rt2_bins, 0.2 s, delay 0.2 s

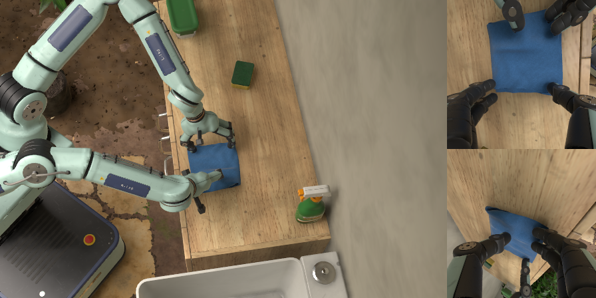R 550 425 860, -8 56 -83, -59 -70 -41, 40, tips 0 -32 177, 15 30 178, -15 31 178. L 491 537 860, 23 10 -97, -70 -67 -24, 99, tips 0 62 177, 15 -60 178, -15 -60 178. Camera 1002 -119 2509, -25 36 -90, 81 59 1

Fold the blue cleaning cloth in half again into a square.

0 128 128 128 128 128 128 181 128 128 128 128 129 128 128 128 128 128 128 135 128 128 128 87 128 128 128 128 128 128 128 128 128
